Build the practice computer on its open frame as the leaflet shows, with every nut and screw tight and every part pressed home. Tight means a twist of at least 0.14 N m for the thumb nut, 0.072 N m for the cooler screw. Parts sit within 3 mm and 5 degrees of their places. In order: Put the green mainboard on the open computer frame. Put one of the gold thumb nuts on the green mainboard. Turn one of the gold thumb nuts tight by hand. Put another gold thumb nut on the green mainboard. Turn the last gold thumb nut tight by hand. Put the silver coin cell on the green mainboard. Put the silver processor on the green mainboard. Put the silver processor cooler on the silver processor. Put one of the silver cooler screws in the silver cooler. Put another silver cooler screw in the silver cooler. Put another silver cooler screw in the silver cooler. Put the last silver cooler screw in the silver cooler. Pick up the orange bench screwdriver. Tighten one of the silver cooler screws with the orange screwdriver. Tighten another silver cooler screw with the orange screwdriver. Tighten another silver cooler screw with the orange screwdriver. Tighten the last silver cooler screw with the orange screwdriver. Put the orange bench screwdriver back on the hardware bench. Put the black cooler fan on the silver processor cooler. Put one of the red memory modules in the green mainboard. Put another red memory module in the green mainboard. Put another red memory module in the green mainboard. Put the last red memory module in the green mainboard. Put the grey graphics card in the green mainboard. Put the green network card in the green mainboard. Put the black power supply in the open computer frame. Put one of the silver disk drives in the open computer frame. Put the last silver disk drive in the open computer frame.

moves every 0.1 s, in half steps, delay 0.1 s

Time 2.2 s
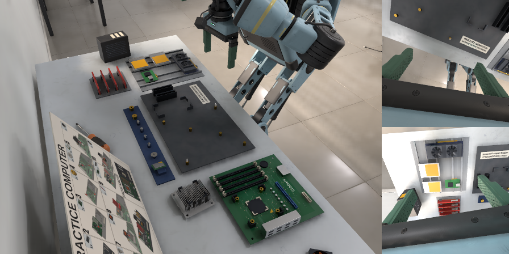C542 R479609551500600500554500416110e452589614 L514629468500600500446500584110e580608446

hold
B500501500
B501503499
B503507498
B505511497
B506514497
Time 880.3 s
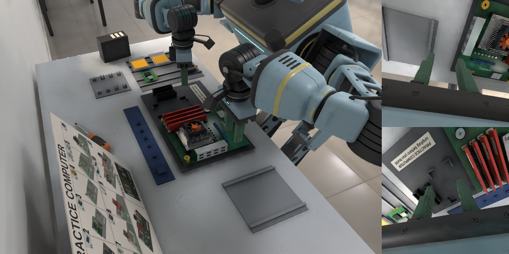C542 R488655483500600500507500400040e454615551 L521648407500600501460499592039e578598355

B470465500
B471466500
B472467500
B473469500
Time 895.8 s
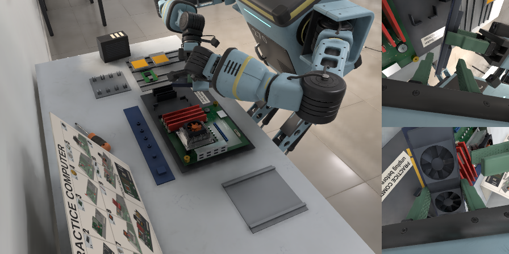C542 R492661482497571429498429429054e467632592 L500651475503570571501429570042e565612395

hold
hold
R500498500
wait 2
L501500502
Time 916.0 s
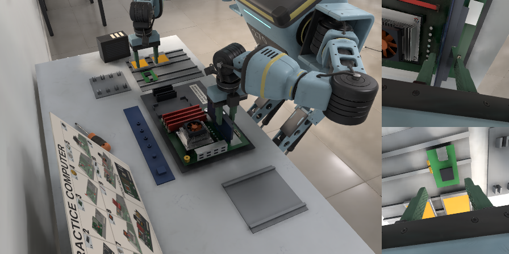C542 R448672535499600500409499459067e468620609 L519666438500600500592500539034e580610390

R500504500 L500492500
R500508500 L500486500
R499510498 L500482500
R501514497 L498476501
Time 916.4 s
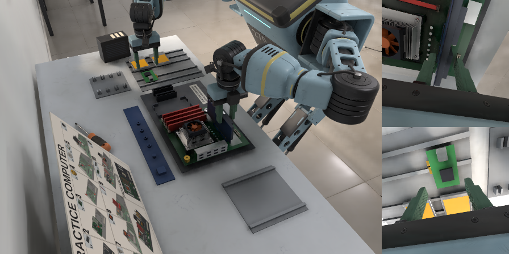C542 R448674535499600500409499459067e468620609 L519663438500600500592500539034e580609390

R501516497 L498472501
R499516498499502498500 L498472504
R499516498 L494474506500500500503
R499518498 L493476511
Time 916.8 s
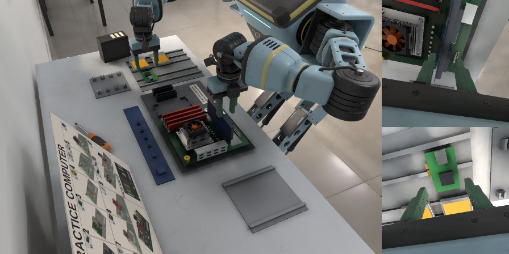C542 R448677534500600500408500460067e468622609 L518658439500600500592500539036e579606391

R499518498500500500503 L490478515500500500495
R499518498 L489478516
R499518498500500500495 L489480516
R502516499 L489482513e484482508
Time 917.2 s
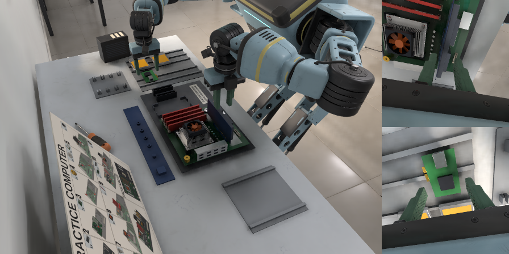C542 R447681534500600500408500460070e468624608 L516653443500600500592500539031e575604392

R502512499 L493486511
R500508500500500500505 L494490509
R500506500 L496492505
hold
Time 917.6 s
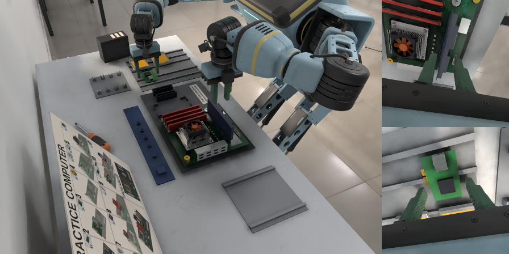C542 R447683534500600500408500460065e468625608 L514650445500600500592500539031e572602393

hold
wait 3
R500500500500500500503
hold
R500502500500500500495
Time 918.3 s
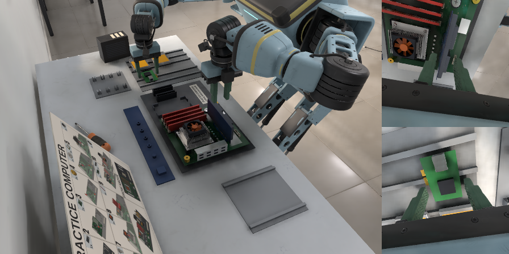C542 R448683534500600500408500460068e468625608 L514650445500600500592500539031e572602393

R500504500
R498506501
hold
R500502500
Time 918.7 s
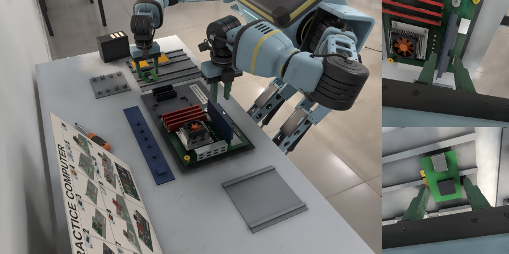C542 R447684534500600500408500460063e468625608 L514650445500600500592500539031e572602393

hold
hold
R500500500500500500493
hold
R500500500500500500493
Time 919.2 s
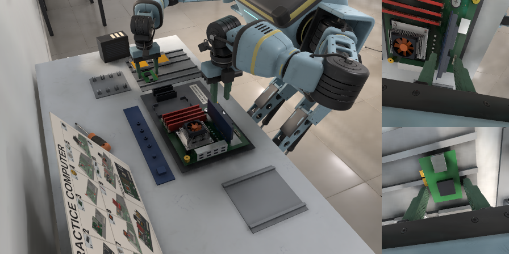C542 R447684534500600500408500460056e468626608 L514650445500600500592500539031e572602393

hold
R500500500500500500493
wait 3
R500498500
hold
R500494500
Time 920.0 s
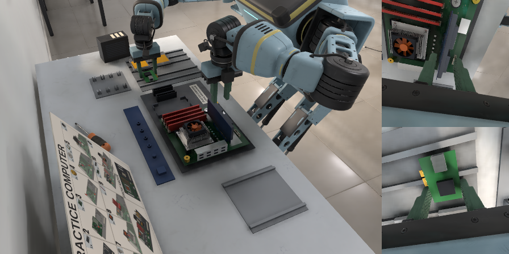C542 R447684534500600500408500460051e468625608 L514650445500600500592500539031e572602393

R500494500
R500492500
R500492500
R500490500
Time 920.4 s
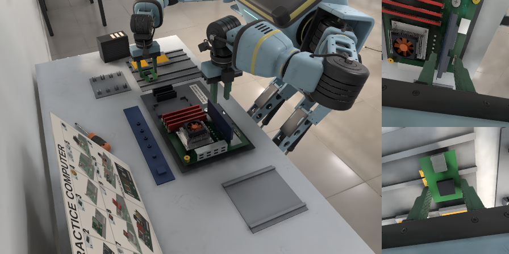C542 R447683534500600500408500460051e468625608 L514650445500600500592500539031e572602393

R500490500
R500490500
R501490502
R500492500
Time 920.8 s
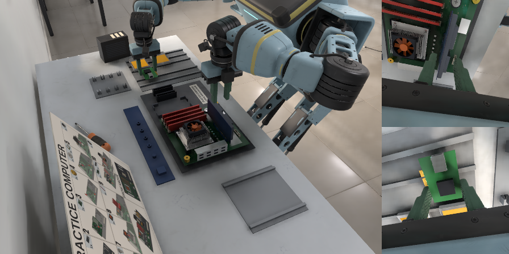C542 R448680534500600500408500460051e468624609 L514650445500600500592500539031e572602393

R500494500
R502496499
R500496500
hold
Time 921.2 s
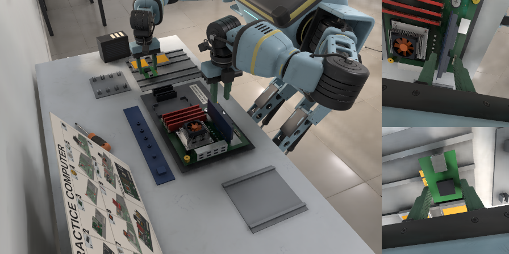C542 R448679534500600500408500460051e468624609 L514650445500600500592500539031e572602393

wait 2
R502498499 L498500501
R502494496 L499500503502498499500
R503488493 L499500503503496498500
R506484491 L498500504503494498503
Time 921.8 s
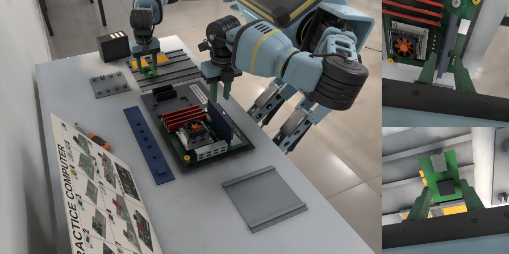C542 R448678534500600500408500460051e468623608 L514650445500600501592499540031e572602393

R507480489 L496500505505494497500
R507476489 L497500507504492495497
R509476488498498501500 L497498507506490494500
R514478485497496502500 L495498508509488495500
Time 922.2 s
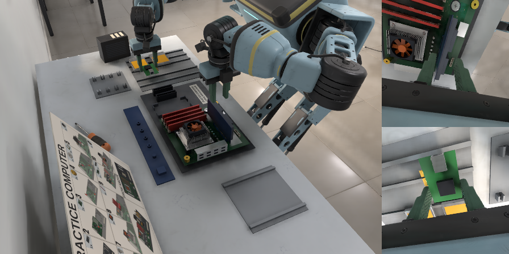C542 R449674531500600500408500460051e467621606 L514650446503600504589495545030e571602394

R516482481495492503500 L494498509509486495500
R517486478493488504500 L495498510510484494500
R519492477491486505500 L493498511510484494500
R519494477490486506500 L493500511510484494500
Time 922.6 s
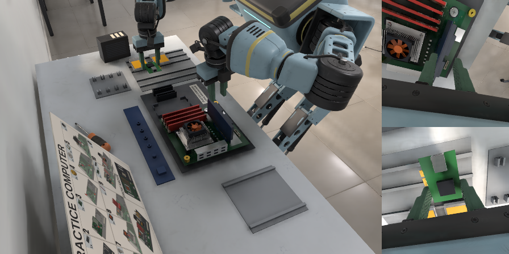C542 R453670527497600495411495454051e467620605 L512650448507599512583487554030e569603394

R519496477490486506500 L493500511510484494500
R518496475490484506500e500496500 L493498511510484494500
R518496475490484506500 L495498510510484494500
R516496476491484508500 L495498510509484492503
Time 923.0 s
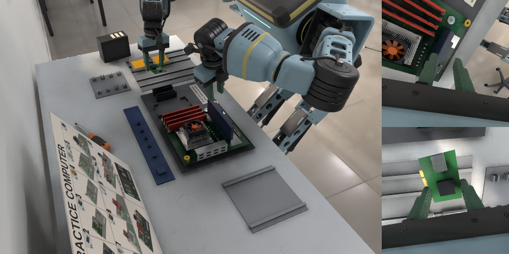C542 R457669522493599487418487444051e467620605 L511649451510597521575479563030e568604395

R518498475490484506500 L495500510511484491500
R519498474490484506500 L493500511512484493496
R519498477490484506500 L493498511510484494500
R519496477490484506500 L493498511510484494500
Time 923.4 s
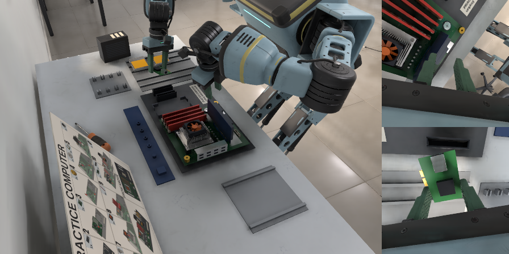C542 R461669515490597478427477435051e467621604 L509649453513594531564469570029e567605395

R517496478490486506500 L493498511510484494500
R519496477490484506500 L492498510510484494500
R521496476488484507500 L493498511510484494500
R522496475488484507500 L493498511510484494500e500498500
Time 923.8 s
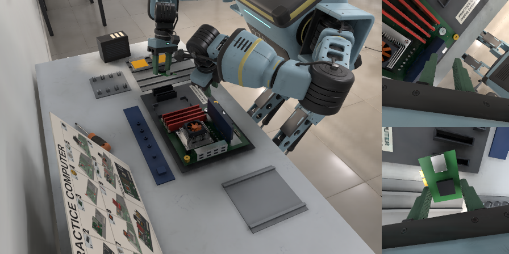C542 R465668511488595470436470430051e467623604 L508649455513591539555461574029e567606395

R521496476490484506500 L493498511510484494500
R521496476490484506500 L492498510510484494503
R519496477490486506500 L491498512511484491500
R518494475490486506500 L490496511510484494497
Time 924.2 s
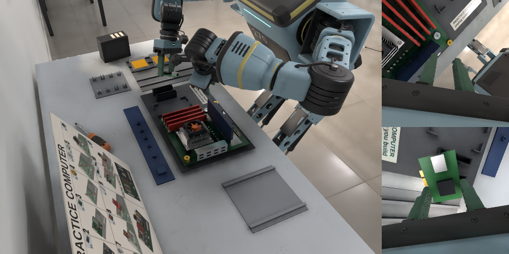C542 R469667505487591461446461426051e467624603 L506648458513587547543452577032e567607395

R519494474491484508500 L491498512510484494500
R519496474491484508500 L491498512510484494500
R519496474490484506500 L491498512512484493500
R521496476490484506500 L492498510512484493500
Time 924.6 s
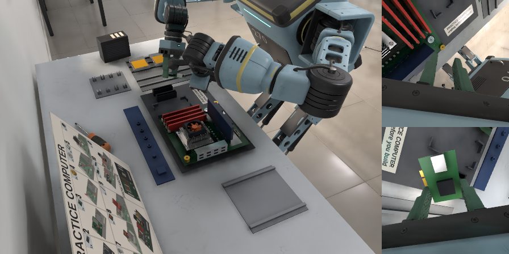C542 R473666500487587453457452423051e466625601 L504648461511583555531444577028e567608395

R521496476490484506500 L492498510510484494500
R521494476490484506500 L492498510510484494503
R519494474488484507500e498500492 L490496511510484494500
R521496476490484506500 L491496512509484492497e502500499
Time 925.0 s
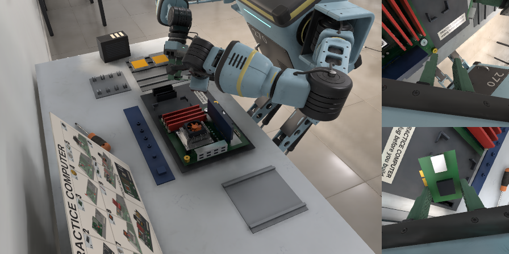C542 R478665494489583445470444423051e466626599 L502647463508577563518437575031e567610394

R521494476490484506500 L491496512509484492500
R521494476490484506500 L491496512510486494500
R522496478490486506500 L489504513509488495500
R520496479490486506500 L488510519507490496500
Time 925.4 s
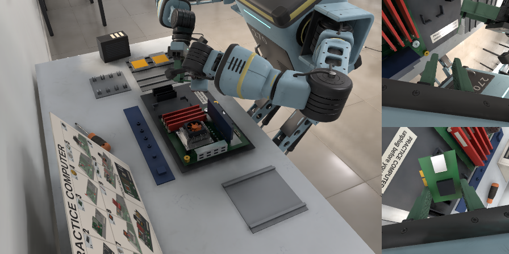C542 R482664489492578438482437424051e466628597 L500647466505572569506431572027e567611394

R519496481490486506500 L488514523503494498500
R517498482491488505500 L489518525502496499500
R514498485493490504500 L489520525
R512496486495490503500 L490518522
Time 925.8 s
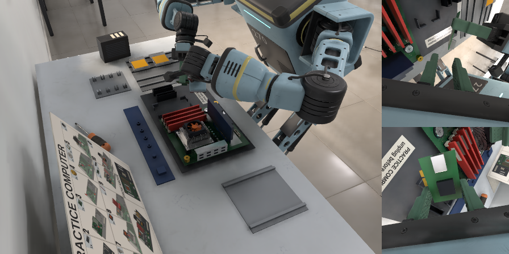C542 R487663484496573431493431428051e466630595 L498650472503570571502429570027e564613395

R510496489495492503500 L490514518
R506496491495494503500 L493512516
R506498494497496502500 L496510512
R504498495 L497506507
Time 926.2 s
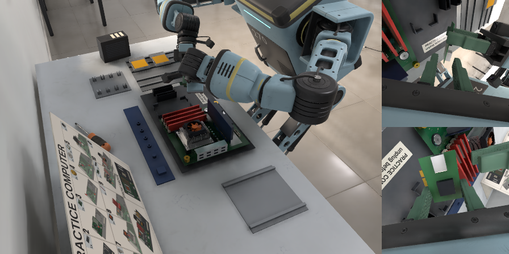C542 R488662482497570429498429430051e466630594 L496653475503570571502429570027e561614397

R503500498500498500500
hold
L500500500
hold
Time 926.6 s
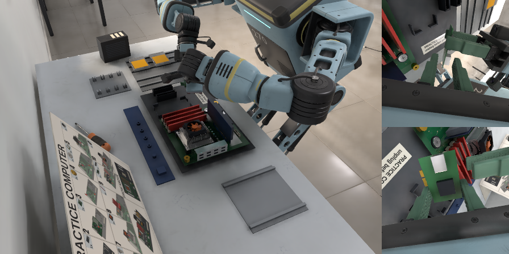C542 R489662482498570429499429430051e466630594 L496654475503570571502429570027e561614397

L500500500500500500503
L501502502
L502504503500500500493
L503506505
L502508508498498501487e500494500
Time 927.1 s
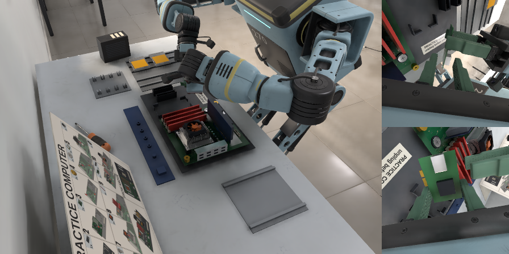C542 R489662482498570429499429430051e466630594 L496654476503570571502429570020e561615397

L503508510
L503508510499500503497
L501510509
L499510510500500500500
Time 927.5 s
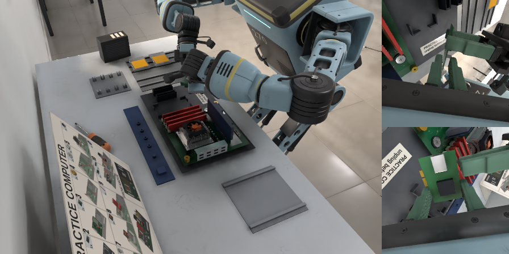C542 R489662482498570429499429430051e466630594 L497656478501571570502430571013e561614397

L499510510
L498510508500500500497
L499506505
L499504505
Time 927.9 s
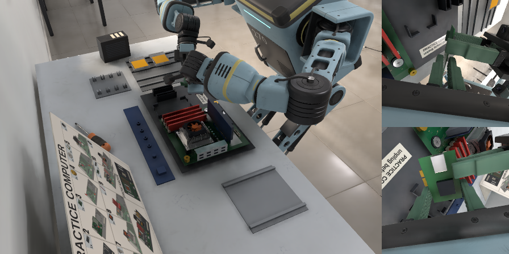C542 R489662482498570429499429430051e466630594 L496658480501571570502430571010e559615398

hold
hold
hold
L503500501500500500503
L503502501500500500503
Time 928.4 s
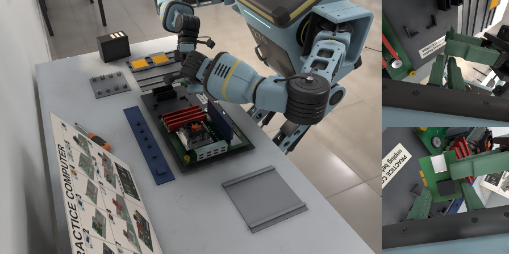C542 R489662482498570429499429430051e466630594 L496658480501571570502430571011e559615398

L503502501500500500496
hold
L500500500
hold
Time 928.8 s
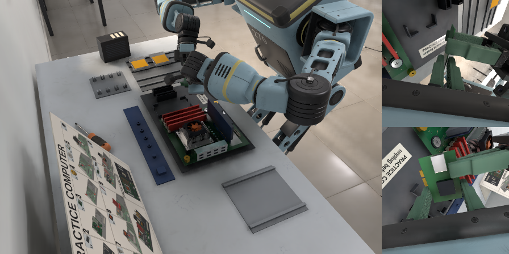C542 R489662482498570429499429430051e466630594 L497659480501571570502430571007e559616398

hold
hold
L500500500500500500497
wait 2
L500500500500500500497
hold
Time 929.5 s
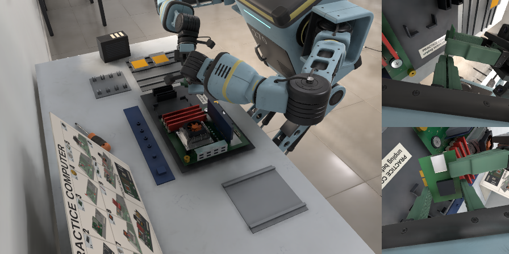C542 R489662482498570429499429430051e466630594 L497659481501571570502430571001e559616398

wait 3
R500500500500500500514
R500500500500500500513
hold
hold
